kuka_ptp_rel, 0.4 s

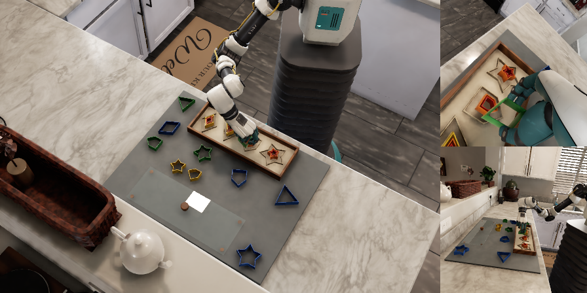R joints 13 34 114 68 -97 -43, 420 -261 92, 0 0 -100, 37 93 0, 39, tips 15 19 124, 23 73 125, 6 73 125, -10 43 56, -22 41 51. Torso joints 454. Base. Camera 1433 -240 1642, -53 -6 -85, -12 99 1

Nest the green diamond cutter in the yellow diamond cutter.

PTP_REL {A1 0.04, A2 -0.07, A3 -0.02, A4 -0.06, A5 -0.05, A6 -0.01}
GRIP(24.8)
SET_base({forward -6.6, left -9.4, turn_left -10.39})
